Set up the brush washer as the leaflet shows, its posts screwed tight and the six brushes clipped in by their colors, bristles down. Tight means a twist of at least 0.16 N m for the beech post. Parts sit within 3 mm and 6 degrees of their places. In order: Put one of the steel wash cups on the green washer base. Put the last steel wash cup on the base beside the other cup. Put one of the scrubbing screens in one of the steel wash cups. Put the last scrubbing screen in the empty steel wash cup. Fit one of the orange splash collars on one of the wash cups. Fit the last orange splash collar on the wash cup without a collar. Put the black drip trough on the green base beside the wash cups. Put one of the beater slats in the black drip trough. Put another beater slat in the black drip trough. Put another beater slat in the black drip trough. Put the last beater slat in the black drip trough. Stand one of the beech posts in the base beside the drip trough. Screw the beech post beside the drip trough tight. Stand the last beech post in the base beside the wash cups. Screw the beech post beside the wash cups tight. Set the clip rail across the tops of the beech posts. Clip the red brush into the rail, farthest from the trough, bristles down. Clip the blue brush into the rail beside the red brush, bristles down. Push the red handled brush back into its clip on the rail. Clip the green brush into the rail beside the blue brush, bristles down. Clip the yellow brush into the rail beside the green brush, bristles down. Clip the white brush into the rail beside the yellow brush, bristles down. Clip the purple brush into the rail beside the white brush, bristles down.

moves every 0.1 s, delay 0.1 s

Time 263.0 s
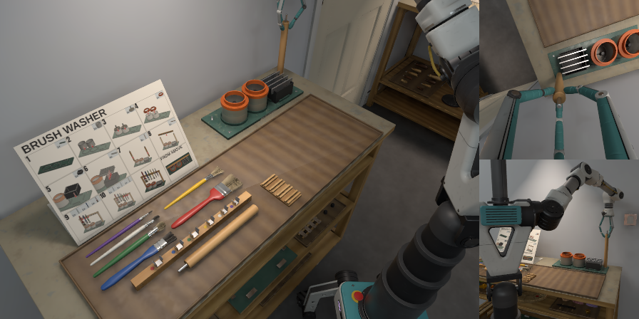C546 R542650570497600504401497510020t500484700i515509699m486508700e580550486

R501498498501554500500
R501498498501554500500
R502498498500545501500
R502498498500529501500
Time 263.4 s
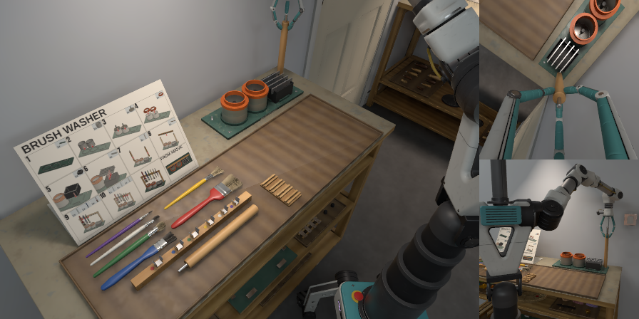C546 R544650570501600505423497564020t500484700i515509699m486508700e574551483

hold
R501498498
Rt500509497i490495496m509492496
hold
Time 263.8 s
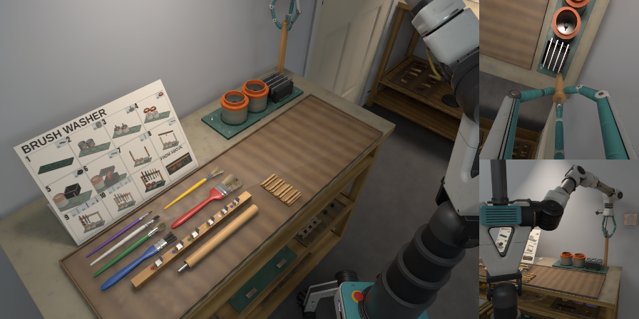C546 R544650569501600505442497581020t500484700i515509699m486509700e572552482

R502498498t500506498i492496497m507494497
Rt500502499i498498499m503498499
Rt500499500i501500500m500501500
Rt500499500i501500500m499501500
Rt500498500i501501500m498501500
Rt500497500i502501500m498501500
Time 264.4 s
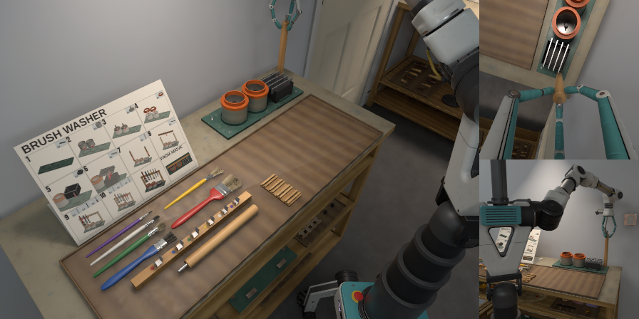C546 R544650569501600505442497581024t500482700i516510699m485510700e572552482

Rt500497500i503501500m498501500
Ri502501500m498501500
Rt500499500i500499500
Ri499500500m499500500
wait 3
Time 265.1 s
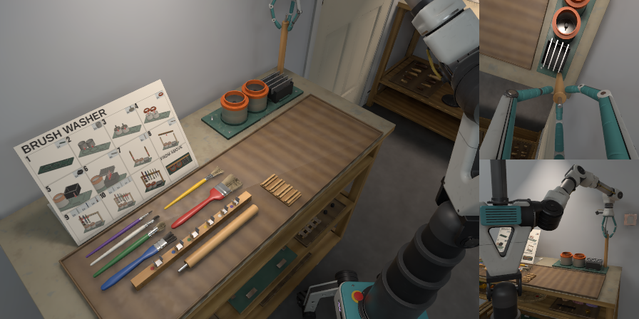C546 R544650569501600505442497581029t500479700i518511699m482511700e572552482

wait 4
R501499498500493500500
R501499498500481500500
R501498499500469500500
R501498499500462500500
R501498499500459500500
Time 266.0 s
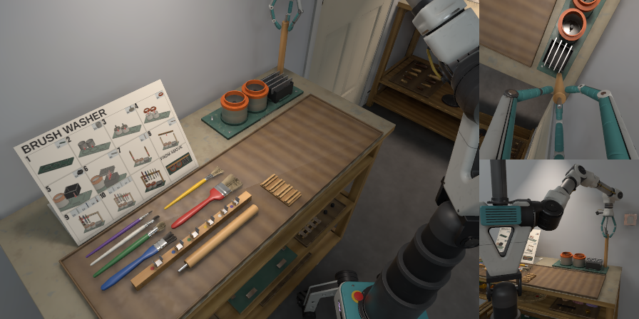C546 R544650569500600505430497571029t500479700i518511699m482511700e574551483

R500499498500458500500
R501498498500458500500
R501498498500458500500
R502498498500458500500
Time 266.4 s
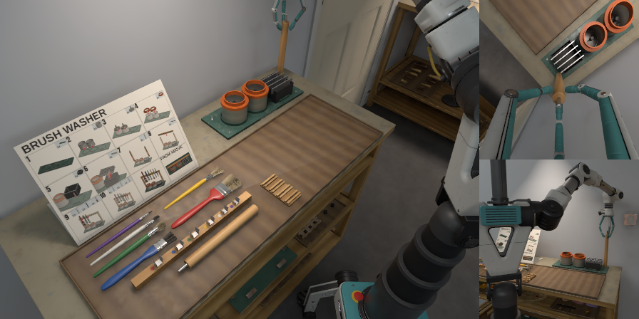C546 R543650570498600505405497532029t500479700i518511699m482511700e579550486

R502498498500458500500
R501499498500458500500
R501498498500459500500
R501499498500459500500
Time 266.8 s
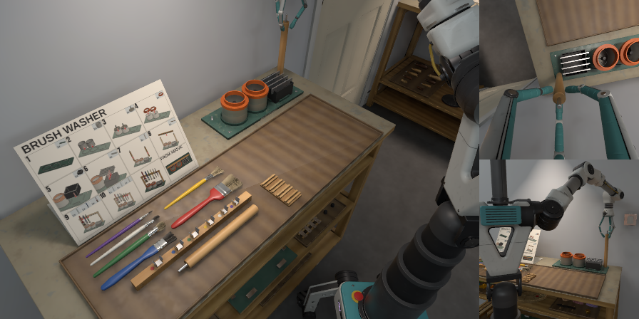C546 R542650570497600503401497486029t500479700i518511699m482511700e584549489

R502499498500459500500
R501498498500458500500
R501498498500458500500
R501498499500458500500
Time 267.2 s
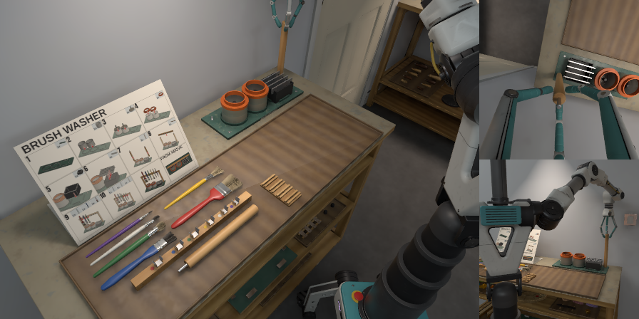C546 R541650569496600501417497444029t500479700i518511699m482511700e589549492

R501499498500458500500
R502498499500458500500
R501498498500458500500
R501498498500458500500
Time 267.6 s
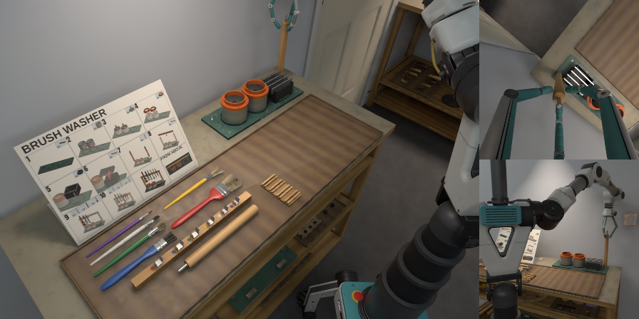C546 R541650569496600499452497413029t500479700i518511699m482511700e593550495

R501498498500458500500
R501498498500458500500
R502498498500459500500
R502499498500459500500
